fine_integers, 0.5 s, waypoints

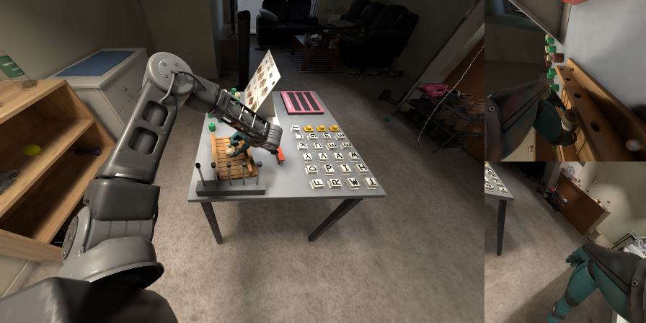R 433 -365 162, 0 0 -100, 100 0 0, 96, tips 15 -12 123, 21 106 124, 4 106 125, -13 107 122. L 391 559 40, -71 21 -67, -29 -96 0, 29, tips 15 -16 125, 15 -77 126, 6 -43 74, -10 -40 66. Base. Head 63 49. Camera 195 70 560, 30 59 -75, 89 -45 0
43270,-36529,16239,-22204,-22217,1,9600,1494,-1195,12309,2111,10564,12424,395,10618,12530,-1255,10668,12163,39069,55885,4013,-27386,4049,12161,2877,1514,-1641,12464,1494,-7713,12559,642,-4323,7433,-994,-4028,6602,0,0,0,11002,8504

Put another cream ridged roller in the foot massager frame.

43279,-36519,16244,-22205,-22216,-1,9600,1493,-1193,12310,2112,10562,12425,393,10616,12531,-1256,10666,12164,40564,57392,9540,-27977,3453,10819,3024,1447,-1610,12462,1494,-7813,12559,642,-4326,7445,-992,-4075,6574,0,1,-2,10981,8505
